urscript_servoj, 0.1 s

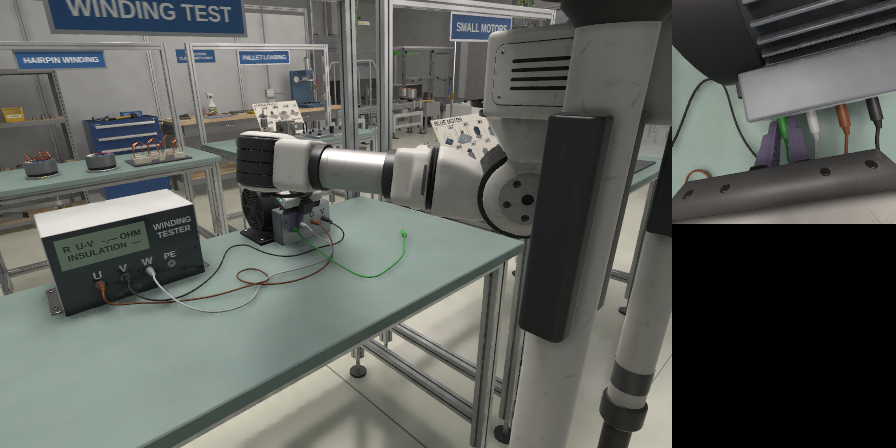R joints -36 95 101 87 -74 -64 -56, 900 -63 60, 42 0 -91, 0 -100 0, 12. Torso joints 671. Base. Camera -5 483 442, 75 -57 -34, -62 -78 -5
servoj([-0.6335, 1.6529, 1.7582, 1.5186, -1.2982, -1.1240, -0.9809])
rq_move(228)
set_torso([0.671])
set_base([0.000, 0.000, 0.0000])

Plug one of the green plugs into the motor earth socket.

servoj([-0.6318, 1.6527, 1.7579, 1.5178, -1.3002, -1.1257, -0.9798])
rq_move(198)
set_base([0.000, 0.000, -0.0001])
